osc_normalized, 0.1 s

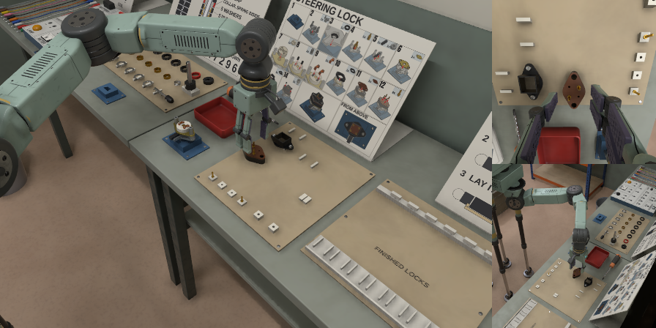R 740 -185 60, 0 0 -100, -99 12 0, 53. Base. Camera 154 -678 682, 55 49 -68, 66 -75 0

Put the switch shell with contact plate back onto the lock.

[0.000, -0.001, -0.026, 0.000, 0.000, 0.000, 0.11, 0.000, 0.000, 0.000]
